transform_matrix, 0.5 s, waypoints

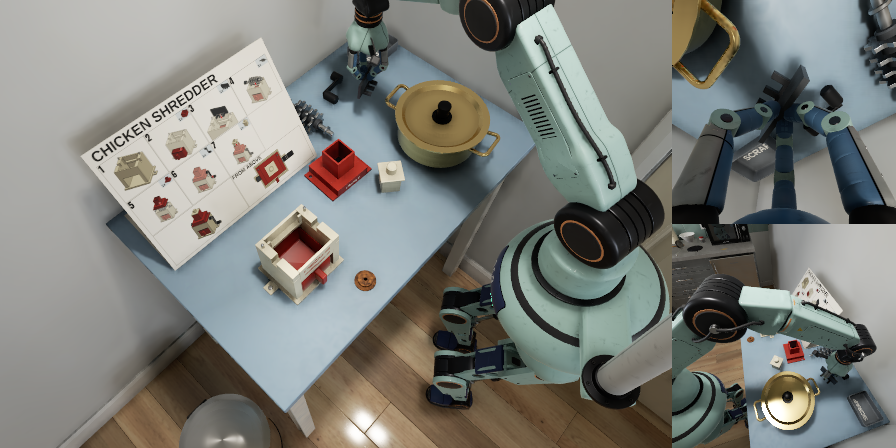R 443 -403 105, 0 3 -100, 99 -17 -1, 2, tips 0 -12 147, 6 4 145, -6 4 146. Base. Camera 318 470 961, 11 -47 -88, -98 -21 0
matrix: 0.169 0.986 -0.003 0.443 0.985 -0.169 0.026 -0.403 0.025 -0.007 -1.000 0.105; gripper: 0.002; thumb: 0.000 -0.012 0.147; index: 0.006 0.004 0.145; middle: -0.006 0.004 0.146
base: 0.000 0.000 0.000

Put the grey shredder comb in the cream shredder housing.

matrix: 0.295 0.955 0.016 0.523 0.949 -0.295 0.110 -0.241 0.110 -0.018 -0.994 0.142; gripper: 0.004; thumb: 0.000 0.005 0.137; index: -0.007 -0.010 0.134; middle: 0.008 -0.010 0.134
